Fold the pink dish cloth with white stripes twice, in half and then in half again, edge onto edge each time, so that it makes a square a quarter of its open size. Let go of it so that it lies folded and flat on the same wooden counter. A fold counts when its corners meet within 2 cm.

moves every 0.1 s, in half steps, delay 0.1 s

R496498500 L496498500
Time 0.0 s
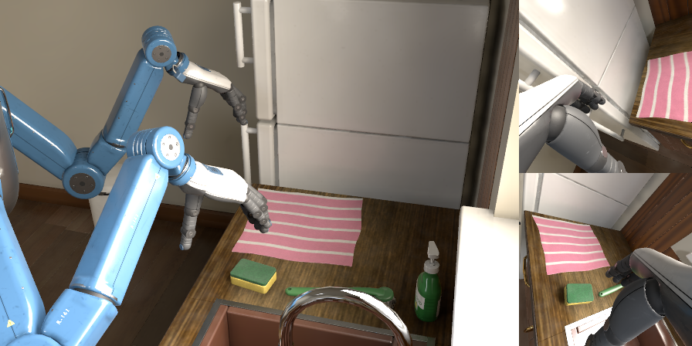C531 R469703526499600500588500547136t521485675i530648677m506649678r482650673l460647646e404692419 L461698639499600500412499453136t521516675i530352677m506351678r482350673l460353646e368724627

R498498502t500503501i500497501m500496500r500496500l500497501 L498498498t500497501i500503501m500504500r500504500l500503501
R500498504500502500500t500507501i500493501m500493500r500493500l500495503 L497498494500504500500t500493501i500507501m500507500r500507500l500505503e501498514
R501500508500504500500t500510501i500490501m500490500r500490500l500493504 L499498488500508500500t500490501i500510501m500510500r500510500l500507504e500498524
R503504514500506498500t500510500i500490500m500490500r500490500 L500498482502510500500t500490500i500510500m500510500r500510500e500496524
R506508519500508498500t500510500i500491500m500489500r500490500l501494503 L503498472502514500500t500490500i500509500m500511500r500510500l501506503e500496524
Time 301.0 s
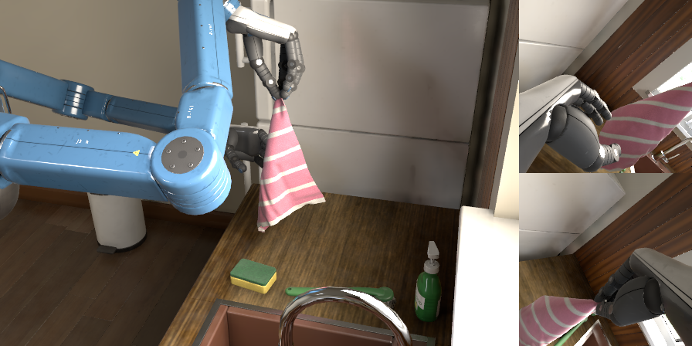C531 R504641567515596478597489521000t520558677i531574679m505572677r482570673l461573655e464634472 L490707603525514404403500475050t521469676i530398678m505397678r482397673l461395655e345702700

hold
hold
hold
hold
hold
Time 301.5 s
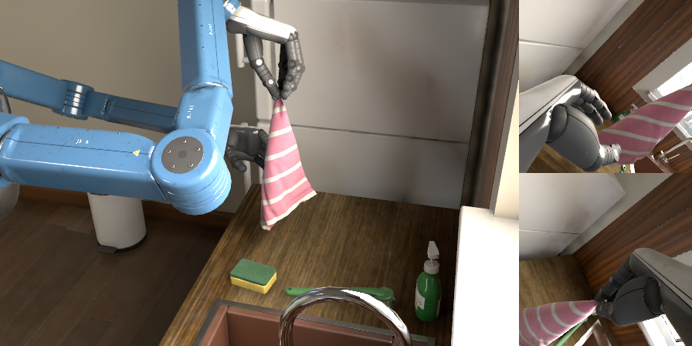C531 R504641567515596478597489521000t520558677i531574679m505572677r482570673l461573655e464634472 L490707603525514404403500475050t521469676i530398678m505397678r482397673l461395655e345702700

hold
hold
hold
hold
hold
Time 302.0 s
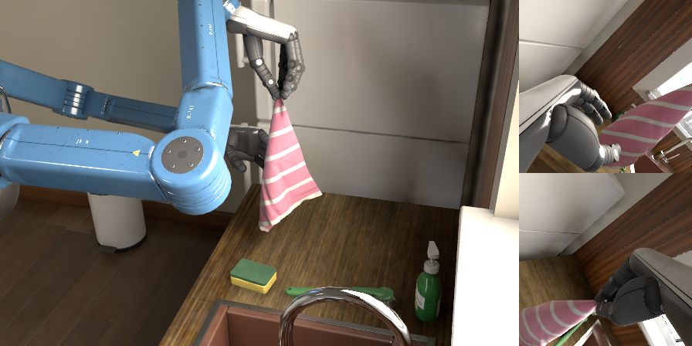C531 R504641567515596478597489521000t520558677i531574679m505572677r482570673l461573655e464634472 L490707603525514404403500475050t521469676i530398678m505397678r482397673l461395655e345702700

hold
hold
hold
hold
hold
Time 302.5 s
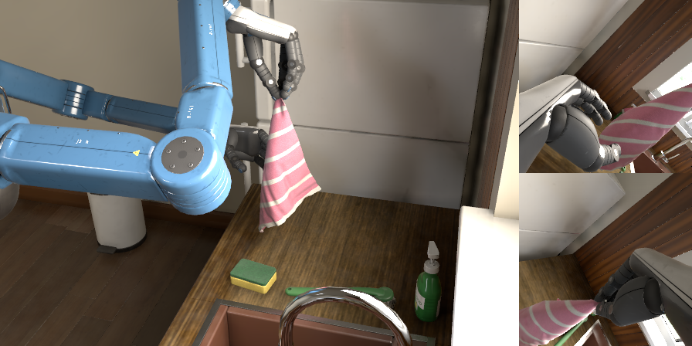C531 R504641567515596478597489521000t520558677i531574679m505572677r482570673l461573655e464634472 L490707603525514404403500475050t521469676i530398678m505397678r482397673l461395655e345702700

hold
hold
hold
hold
hold
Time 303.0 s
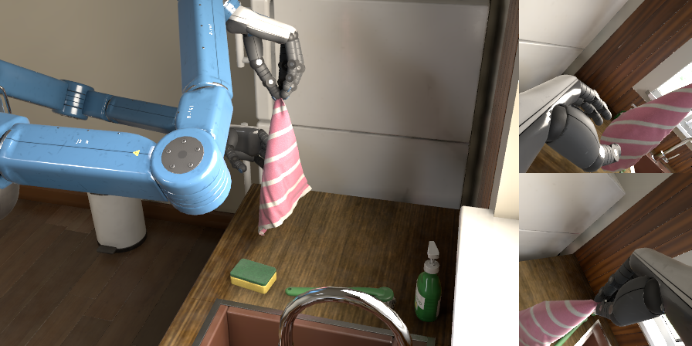C531 R504641567515596478597489521000t520558677i531574679m505572677r482570673l461573655e464634472 L490707603525514404403500475050t521469676i530398678m505397678r482397673l461395655e345702700

hold
hold
hold
hold
hold
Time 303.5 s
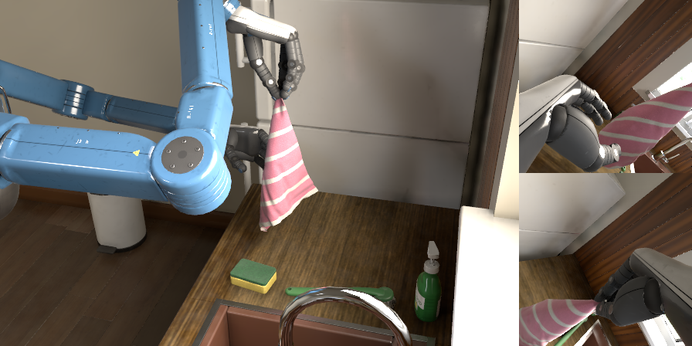C531 R504641567515596478597489521000t520558677i531574679m505572677r482570673l461573655e464634472 L490707603525514404403500475050t521469676i530398678m505397678r482397673l461395655e345702700

hold
hold
hold
hold
hold
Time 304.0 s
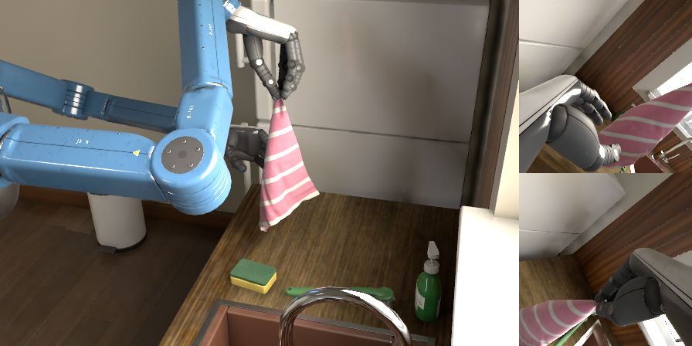C531 R504641567515596478597489521000t520558677i531574679m505572677r482570673l461573655e464634472 L490707603525514404403500475050t521469676i530398678m505397678r482397673l461395655e345702700

hold
hold
hold
hold
hold
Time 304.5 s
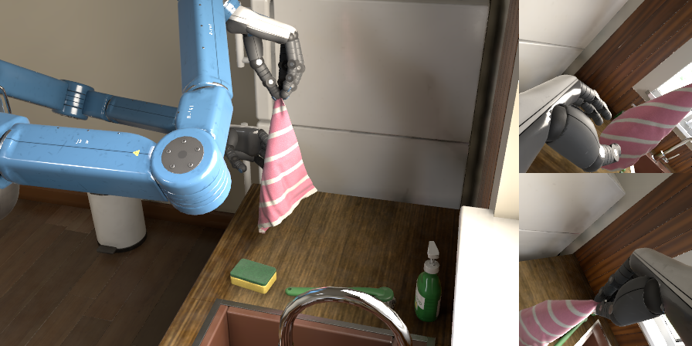C531 R504641567515596478597489521000t520558677i531574679m505572677r482570673l461573655e464634472 L490707603525514404403500475050t521469676i530398678m505397678r482397673l461395655e345702700

hold
hold
hold
hold
hold
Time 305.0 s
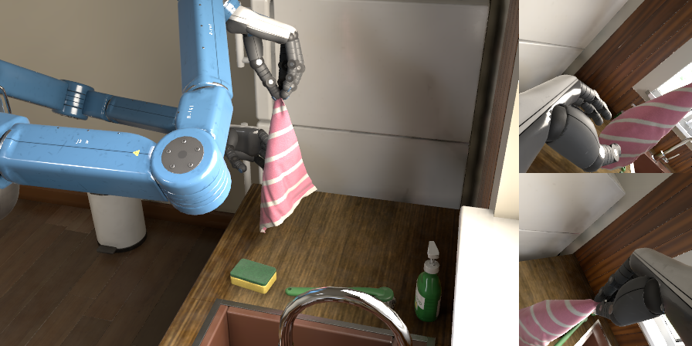C531 R504641567515596478597489521000t520558677i531574679m505572677r482570673l461573655e464634472 L490707603525514404403500475050t521469676i530398678m505397678r482397673l461395655e345702700

hold
hold
hold
hold
hold
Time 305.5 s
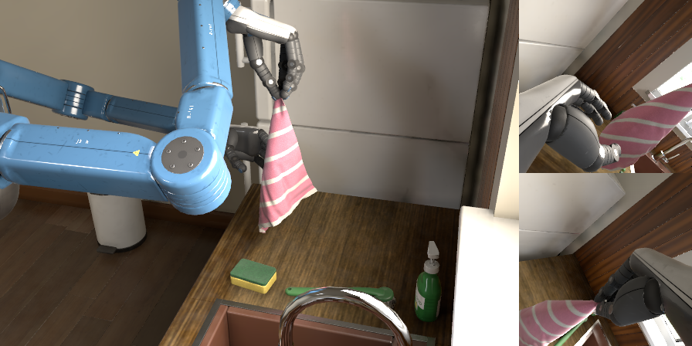C531 R504641567515596478597489521000t520558677i531574679m505572677r482570673l461573655e464634472 L490707603525514404403500475050t521469676i530398678m505397678r482397673l461395655e345702700

hold
hold
hold
hold
hold
hold
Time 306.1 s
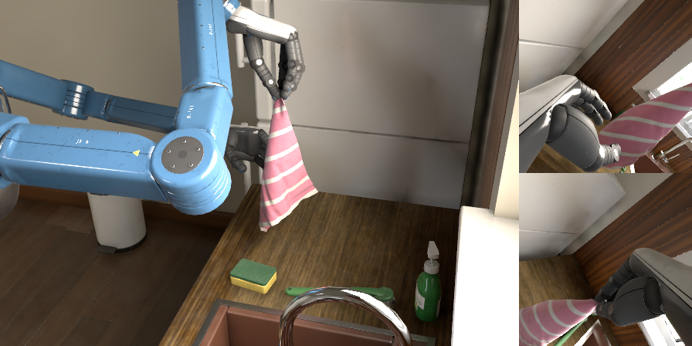C531 R504641567515596478597489521000t520558677i531574679m505572677r482570673l461573655e464634472 L490707603525514404403500475050t521469676i530398678m505397678r482397673l461395655e345702700

hold
hold
hold
hold
hold
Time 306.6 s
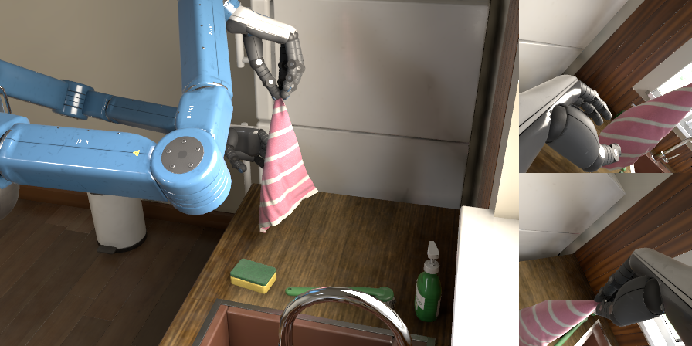C531 R504641567515596478597489521000t520558677i531574679m505572677r482570673l461573655e464634472 L490707603525514404403500475050t521469676i530398678m505397678r482397673l461395655e345702700

hold
hold
hold
hold
hold
